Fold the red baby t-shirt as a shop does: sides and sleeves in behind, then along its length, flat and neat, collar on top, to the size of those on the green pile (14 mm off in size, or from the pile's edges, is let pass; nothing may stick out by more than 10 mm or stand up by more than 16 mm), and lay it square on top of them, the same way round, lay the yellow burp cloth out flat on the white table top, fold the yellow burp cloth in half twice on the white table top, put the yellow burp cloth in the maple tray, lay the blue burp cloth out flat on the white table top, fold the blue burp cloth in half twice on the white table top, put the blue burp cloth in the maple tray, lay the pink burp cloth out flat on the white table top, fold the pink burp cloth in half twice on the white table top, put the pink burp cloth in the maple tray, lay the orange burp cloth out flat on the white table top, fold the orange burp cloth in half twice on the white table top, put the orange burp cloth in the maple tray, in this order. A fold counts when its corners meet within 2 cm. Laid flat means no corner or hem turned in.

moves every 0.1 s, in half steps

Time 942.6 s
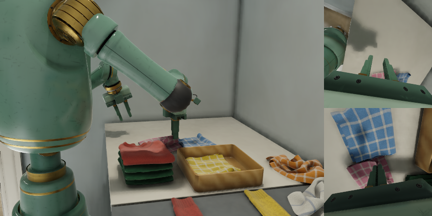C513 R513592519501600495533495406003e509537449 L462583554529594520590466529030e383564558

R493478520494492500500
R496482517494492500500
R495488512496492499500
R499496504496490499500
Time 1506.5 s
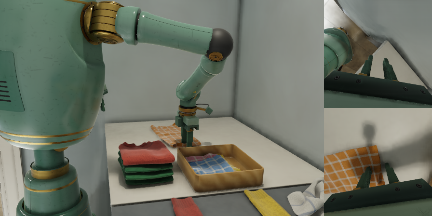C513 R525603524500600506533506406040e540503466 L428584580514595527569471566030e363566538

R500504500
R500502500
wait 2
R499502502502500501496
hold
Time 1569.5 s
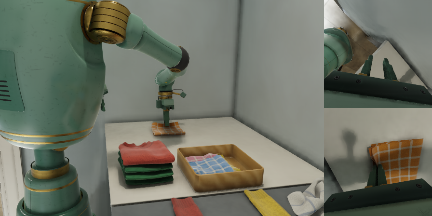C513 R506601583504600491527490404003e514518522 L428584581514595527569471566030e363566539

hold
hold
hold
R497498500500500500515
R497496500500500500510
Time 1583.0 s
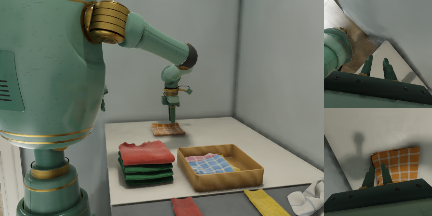C513 R513595584504600503522502402020e521515515 L428584581514595527569471566030e363566539

R492488478
R495494478499502502500
R498498477
R497502479496502502508
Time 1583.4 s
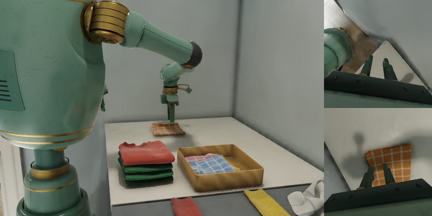C513 R511593579503600503521502402028e524514511 L428584581514595527569471566030e363566539

R497504482496504502500
R499504486
R499502492
hold
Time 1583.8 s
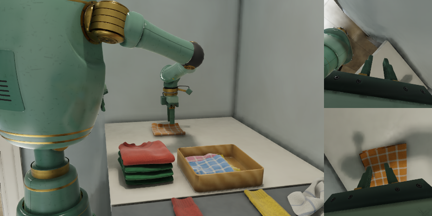C513 R511594576503600501519500402036e525514510 L428584581514595527569471566030e363566539

hold
R500504500499500502500
R502508501
R503510500
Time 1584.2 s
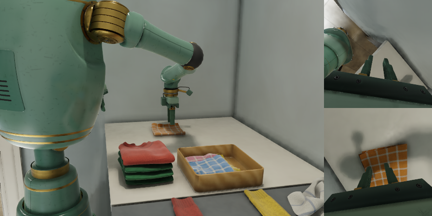C513 R511596576502600500519500402036e525514510 L428584581514595527569471566030e363566539

R501510498500500500508
R500508500
R500508500
R500506500500498500500
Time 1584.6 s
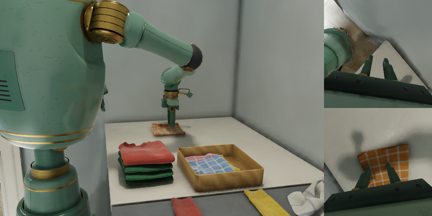C513 R512598576502600500519500402044e524516510 L428584581514595527569471566030e363566539

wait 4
R500498500
hold
hold
hold
R500504500
R500514500
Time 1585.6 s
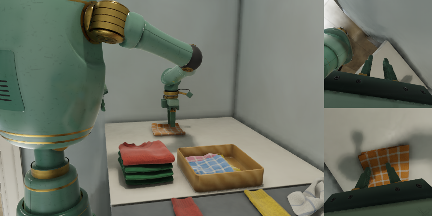C513 R512598576502600500520500402044e524516510 L428584581514595527569471566030e363565539

R500522500
R501522498
R500516500503502500500
R500510500
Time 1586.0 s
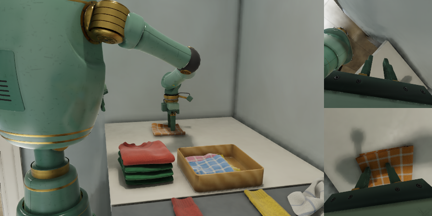C513 R512602576502600501519501402044e522518511 L428584581514595527569471566030e363565539

R500510497500500500500
R500508497
R500506497
hold
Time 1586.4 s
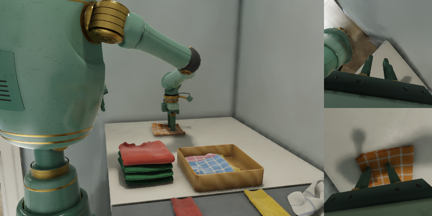C513 R512602576502600502519501402044e523518510 L428584580514595527569471566030e362565539

R500504497
hold
R501506498497500500496
hold
R500504497
hold
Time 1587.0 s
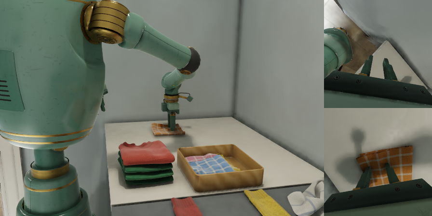C513 R512602576501600501519501402040e522518511 L428584581514595527569471566030e363566539

R500506497498500499496
hold
R500504497
hold
R500506497
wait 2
R500504497
hold
R500506497
